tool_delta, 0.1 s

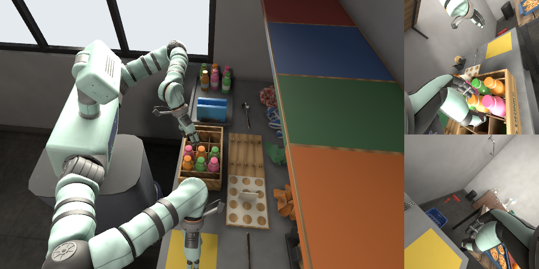R -16 704 123, -1 99 -13, -8 -13 -99, 11, tips 13 27 105, 18 51 105, 3 52 105. L -46 695 539, 3 100 2, -66 1 75, 42, tips 12 -12 104, 18 -66 105, 4 -67 106. Base. Camera 1645, 1 77 63, 100 -1 0

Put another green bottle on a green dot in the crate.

R500499500500500500499t500500500i500500499 L463519494499500497499t500500500i500500500 B500500500
